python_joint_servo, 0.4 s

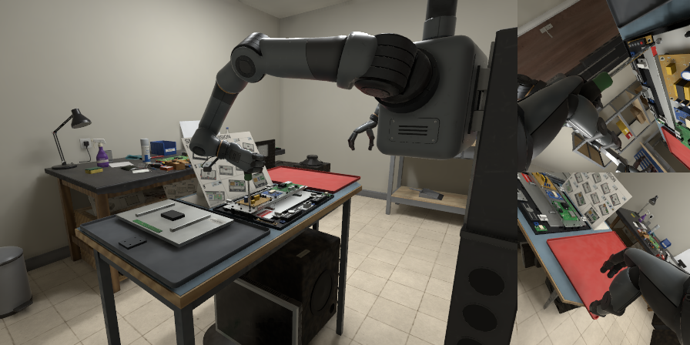R joints -43 97 16 82 -37 48 108, 447 -535 184, 0 0 -100, 86 51 0, 63, tips 16 7 123, 27 86 125, 6 86 125, -16 86 121. L joints 98 39 -133 60 -165 -102 131, 505 114 185, -16 -96 -22, 95 -21 24, 28, tips 16 6 124, 24 -39 68, 6 -38 65, -13 -38 60. Torso joints 736. Base. Camera -131 809 370, 67 -71 -22, -73 -69 -1
right.servo_j([-0.756, 1.698, 0.282, 1.436, -0.641, 0.843, 1.877])
right.gripper.move(0.063)
right.move_thumb(0.016, 0.007, 0.123)
right.move_index(0.027, 0.086, 0.125)
right.move_middle(0.006, 0.086, 0.125)
right.move_ring(-0.016, 0.086, 0.121)
left.servo_j([1.704, 0.688, -2.329, 1.045, -2.880, -1.776, 2.289])
left.gripper.move(0.028)
left.move_thumb(0.016, 0.006, 0.124)
left.move_index(0.024, -0.039, 0.068)
left.move_middle(0.006, -0.038, 0.065)
left.move_ring(-0.013, -0.038, 0.060)
torso.move(0.736)
base.move(0.000, 0.000, 0.000)

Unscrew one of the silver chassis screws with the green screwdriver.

right.servo_j([-0.753, 1.701, 0.277, 1.436, -0.638, 0.842, 1.877])
right.gripper.move(0.062)
right.move_thumb(0.017, 0.008, 0.123)
right.move_index(0.027, 0.085, 0.125)
right.move_middle(0.006, 0.087, 0.125)
left.servo_j([1.694, 0.688, -2.332, 1.044, -2.871, -1.761, 2.285])
left.gripper.move(0.030)
left.move_index(0.024, -0.040, 0.067)
left.move_middle(0.006, -0.040, 0.059)
left.move_ring(-0.013, -0.039, 0.059)
